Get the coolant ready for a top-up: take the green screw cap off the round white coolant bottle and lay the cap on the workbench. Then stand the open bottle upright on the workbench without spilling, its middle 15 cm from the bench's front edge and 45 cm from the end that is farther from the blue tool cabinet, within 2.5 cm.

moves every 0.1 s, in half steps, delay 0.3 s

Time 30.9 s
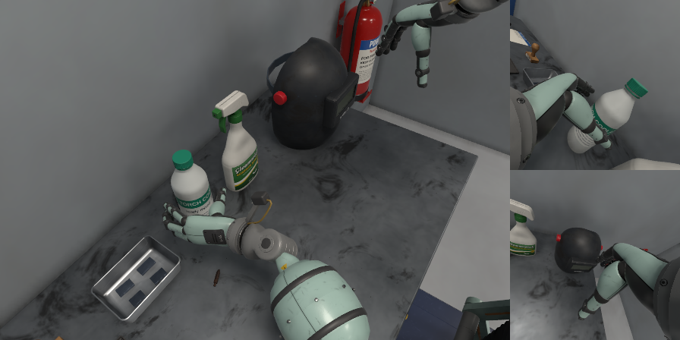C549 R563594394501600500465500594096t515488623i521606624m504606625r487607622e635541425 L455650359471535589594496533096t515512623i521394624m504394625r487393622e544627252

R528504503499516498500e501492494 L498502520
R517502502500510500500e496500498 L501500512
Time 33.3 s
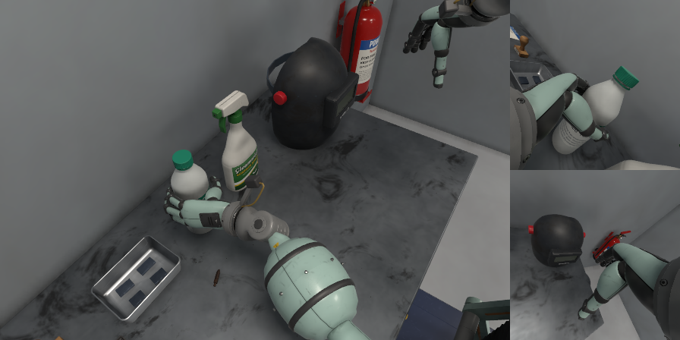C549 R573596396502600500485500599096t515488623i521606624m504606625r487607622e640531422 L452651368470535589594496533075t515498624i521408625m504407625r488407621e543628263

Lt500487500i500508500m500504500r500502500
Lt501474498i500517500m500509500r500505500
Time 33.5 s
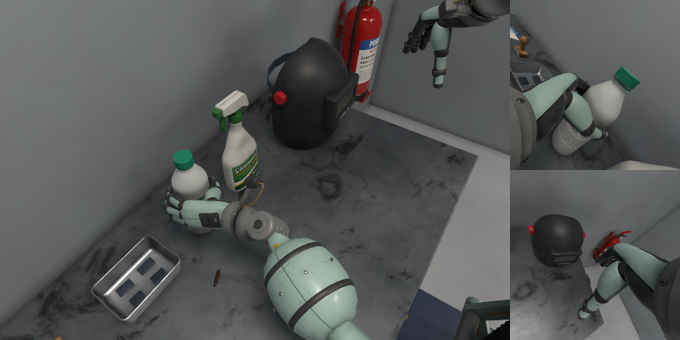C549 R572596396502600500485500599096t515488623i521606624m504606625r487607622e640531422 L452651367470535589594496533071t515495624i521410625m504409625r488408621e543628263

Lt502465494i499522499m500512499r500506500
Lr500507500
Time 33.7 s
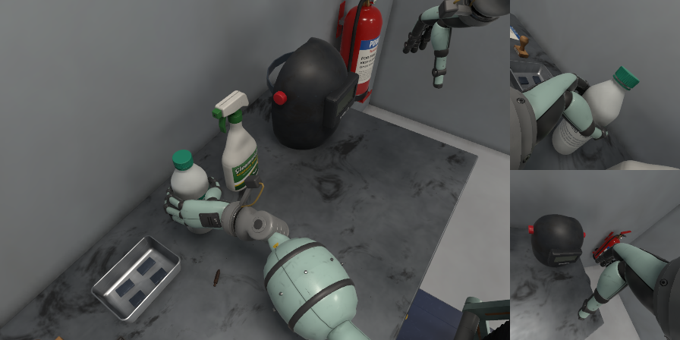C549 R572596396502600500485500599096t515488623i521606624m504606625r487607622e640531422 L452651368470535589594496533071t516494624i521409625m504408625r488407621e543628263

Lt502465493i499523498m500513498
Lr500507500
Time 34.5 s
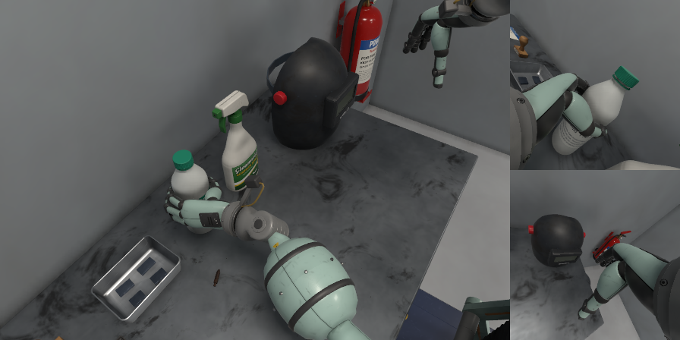C549 R572596396502600500485500599096t515488623i521606624m504606625r487607622e640531422 L452651368470535589594496533066t516491624i521411625m504410625r487409621e543628263

R502494493501612502500t500510500i500491500m500490500r500490500 L564432481501502502500i501519499r501508500
R508496497500612500500t500510500i500491500m500490500r500490500e443526469 L587452478
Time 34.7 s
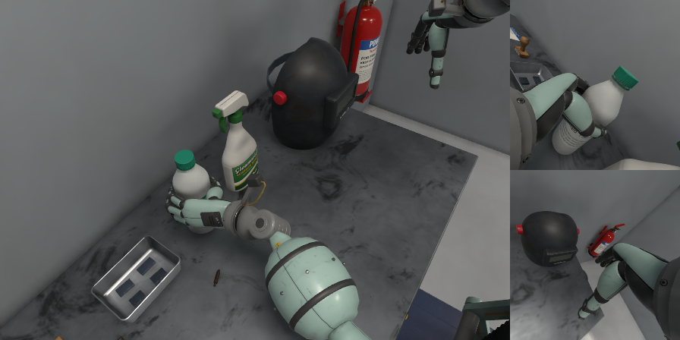C549 R573597396502600499506501600096t515490624i521604625m504604625r488604622e638529420 L453649368470536589594496533064t514491624i520413625m504411625r487409621e543628263

R508498501500612500500t500511500i500490500m500490500r500489500e450534481 L602472481500504500500
R506498501500610500500t500504500i500499500m500499500r500494500 L612490484500504500500
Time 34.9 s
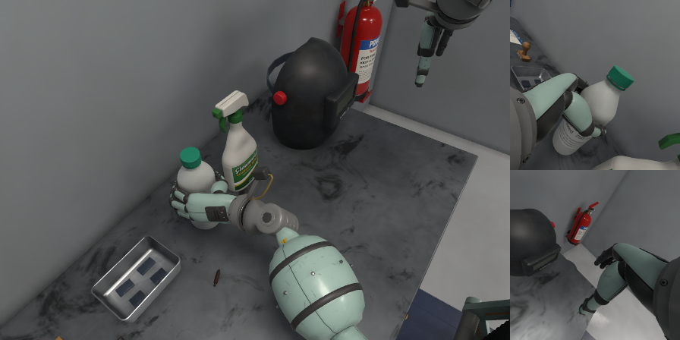C549 R571596396501600499546501589086t515496624i521597626m504597625r488598622e633524411 L458643366470535589594496533064t514491624i520413625m504411625r487409621e542627259

R504500499498612501500t500515500i500493500m500496500r500495500 L615492484501504502500e523520477
R505500496498612501500t500502500i500498500r500499500 L613494493501504502500e521522491
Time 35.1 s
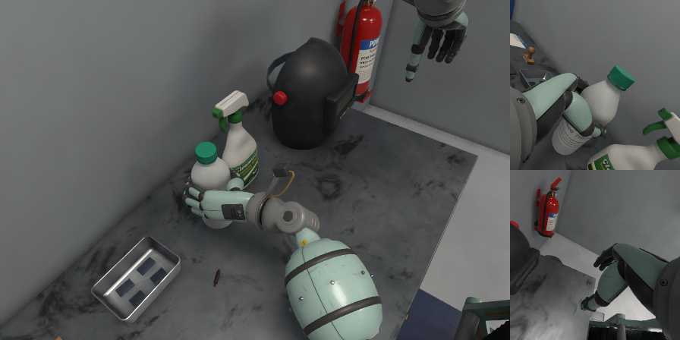C549 R571596396501600498577501563073t515503624i521590626m504591625r488591622e628525408 L467640364471535589595496532064t514491624i521413625m504411625r487409621e543627253

R503498495500606500500t500501500i500496500m500495500r500498500 L614490503500504500500e521524504
R497496487500576500500t500506500i500496500 L615490514500504500500e520530520
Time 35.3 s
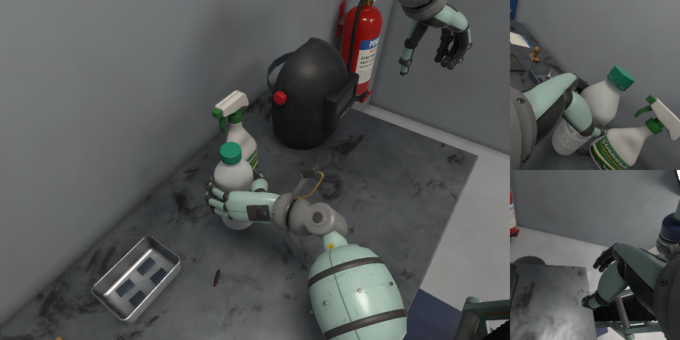C549 R571596397500600498596501528067t515507624i521589626m504589625r488587622e626527407 L479639362472535589595496531064t514491624i521413625m504411625r487409621e546629248

R487496477500544500500t501518498i500491499m500496499e472540504 L616488521501504502500e522532531
R479498463500530500500t500499500i500499500m500499500r500499500e464544496 L615490530501504502500e524536547
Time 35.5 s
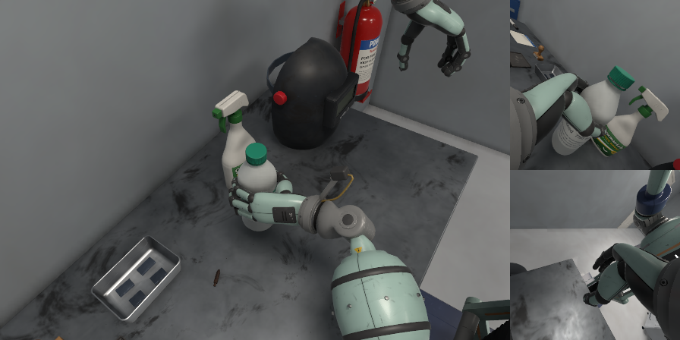C549 R570596397499600498599501487059t515512625i521585626m504586625r488586622e626529409 L490639362473535590595496530064t514491624i521413625m504411625r487409621e549631245

R472498458500532500500t500491500i500503500 L611488538500504500500e525538562
R471500459498534501500 L606492544500504500500e527538567
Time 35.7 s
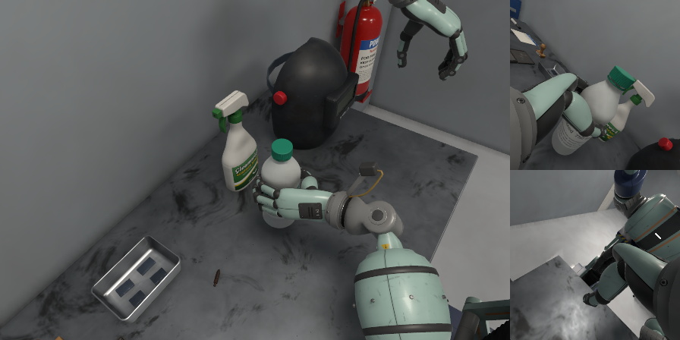C549 R569595396498600498593501463053t515515625i521582626m504584625r488585622e626530410 L502638364474535590596496529064t514491624i521413625m504411625r487409621e552634245

R473506463498534501500i500502500 L606498544500504500500e530536568
R476512463500534500500e463540488 L606506539500504500500e535534561
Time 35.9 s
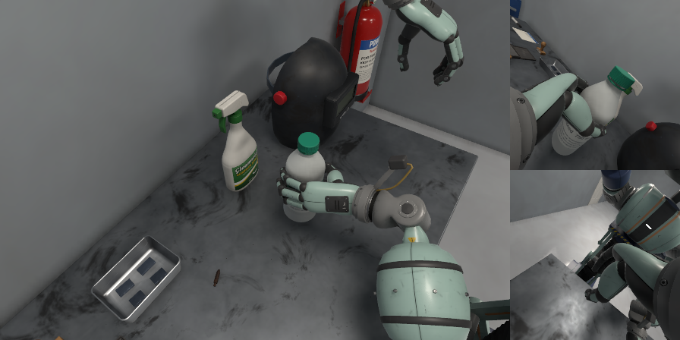C549 R566595393499600499588501453049t515518624i521580625m504583625r488584622e625533411 L514638367475535590596496528064t514491624i521413625m504411625r487409621e555638248

R478518462500532500500e466548496 L606514534e540532555
R484522467500528500500e472546499 L596520529501504502500e540528548
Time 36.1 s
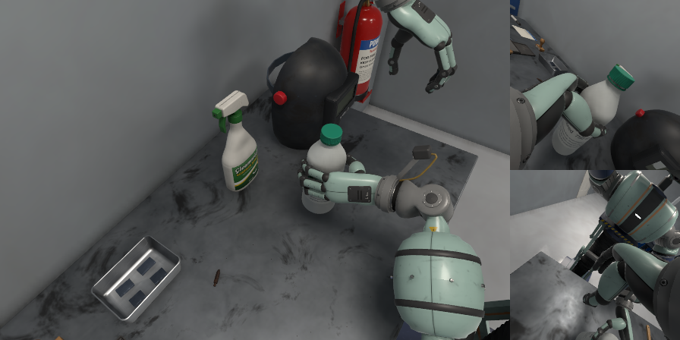C549 R563596389498600498582500442057t515511624i521583625m504583625r488584622e623533409 L524638372476535591596496527064t514491624i521413625m504411625r487409621e558642254

R489524476498526501500 L584522526t505466494m500511499e538524542
R495524484498522501500 L568520523e530518535
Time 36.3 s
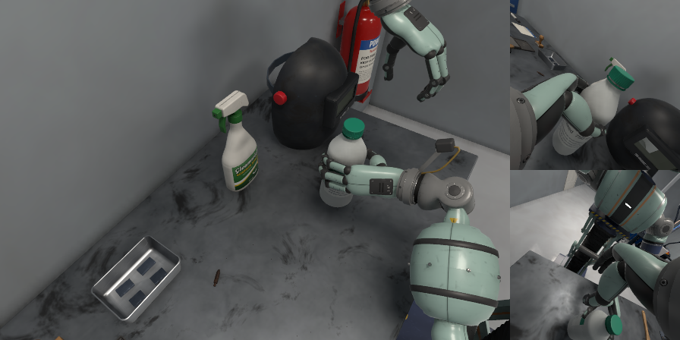C549 R560597385499600499574500432058t515510624i521583625m504583625r488584622e621535409 L535639376478535591597496525064t514491624i521413625m504411625r487409621e563646260

R501520492500516500500e485534504 L553514519500502500500
R505512496500510500500e485532504 L533508510
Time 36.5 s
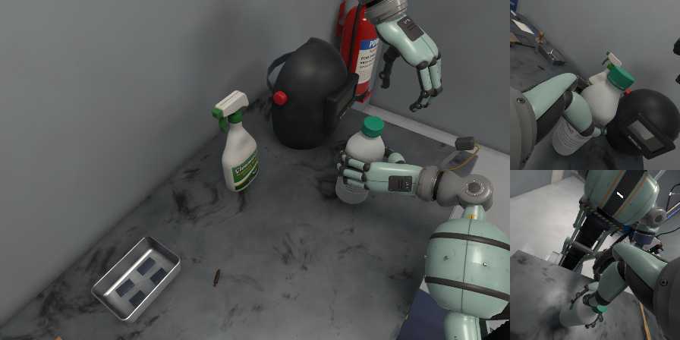C549 R558600382499600499567500425058t515510624i521583625m504583625r488584622e620538409 L545642380479535591597496524064t514491624i521414625m504411625r487409621e568649264

hold
L503496498
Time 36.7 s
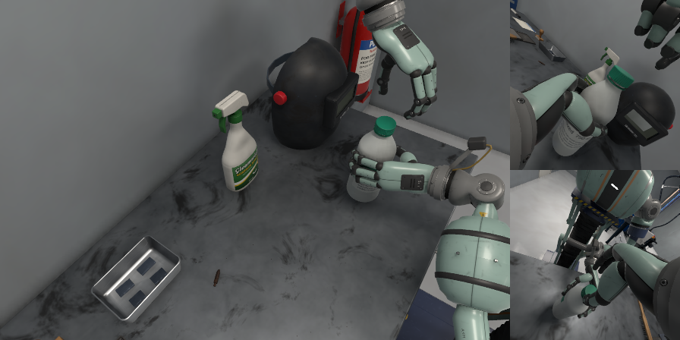C549 R557603381499600499561500420058t515510624i521583625m504583625r488584622e620539410 L551644382479535591597496524064t515491624i521413625m504411625r487410621e572652268

hold
R503502495
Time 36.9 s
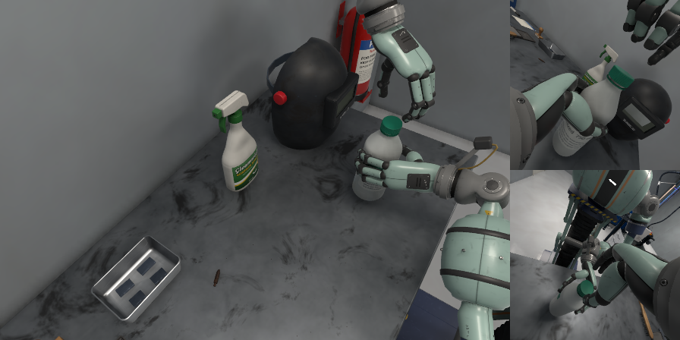C549 R557604381499600499558499419058t515510624i521583625m504583625r488584622e620540411 L554645383479535591597496524064t516491624i521414625m504411625r487410621e574653269

R503518490501498502500 L503496495494502499500
R500536487 L504496492492502499500
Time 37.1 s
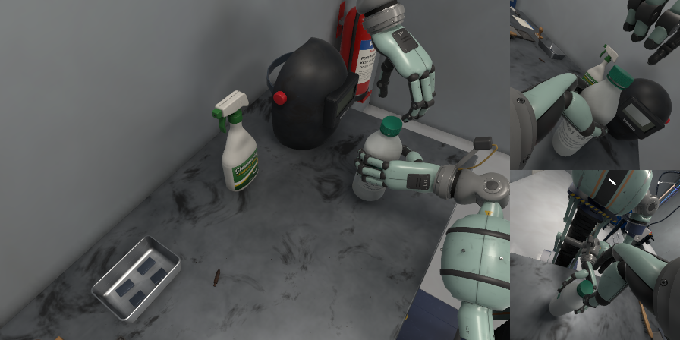C549 R557604381499600499558500419058t515510624i521583625m504583625r488584622e620540412 L554645383479535591597496524064t516491624i521414625m504411625r487410621e574653269

R500544487e471550495 L504496489490500500500t502466494i499519499r501507500
R500542490501500502500e477558503 L503496490492500499500
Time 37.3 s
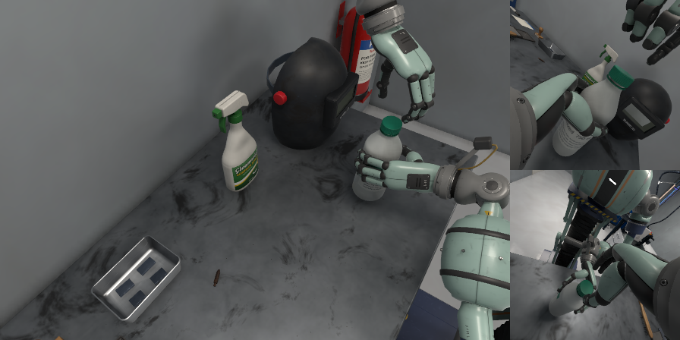C549 R557604381499600499558500419058t515510624i521583625m504583625r488584622e620540412 L554645383480535591597496523064t516491624i521413625m504411625r487410621e574653269

R502534496 L503494495494500499500
R506526501
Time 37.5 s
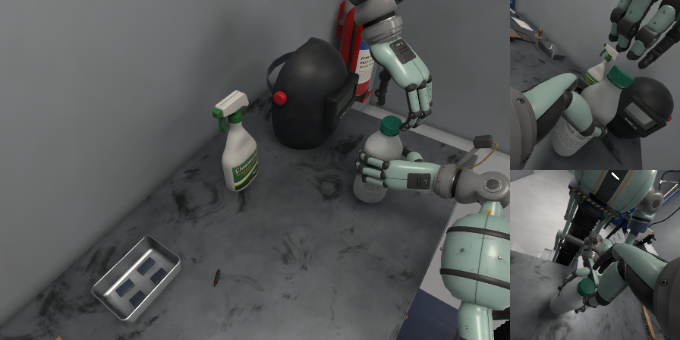C549 R557609380498600499559500419058t515510624i521583625m504583625r488584622e619542411 L554645382480538590597496523064t516491624i521413625m504411625r487410621e574653269

R506512501 L506496498
hold
